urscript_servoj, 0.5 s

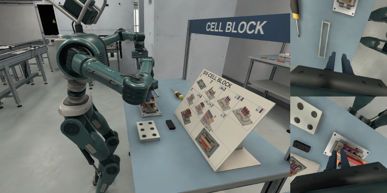R joints 70 46 -76 123 -101 97 32, 366 -157 97, 0 1 -100, -67 74 1, 13. L joints 106 47 -96 120 -77 90 -17, 375 160 201, 0 0 -100, -100 0 0, 20. Torso joints 431. Base. Camera 208 -950 484, 16 89 -42, 98 -18 -1
servoj([1.2261, 0.8113, -1.3258, 2.1460, -1.7692, 1.6846, 0.5612]) # right
rq_move(226) # right
servoj([1.8534, 0.8158, -1.6728, 2.1008, -1.3514, 1.5638, -0.2954]) # left
rq_move(209) # left
set_torso([0.431])
set_base([0.000, 0.000, 0.0000])

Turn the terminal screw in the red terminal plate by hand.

servoj([1.2721, 0.8168, -1.3770, 2.1308, -1.7557, 1.6567, -0.5994]) # right
rq_move(227) # right
set_base([0.000, 0.000, -0.0004])
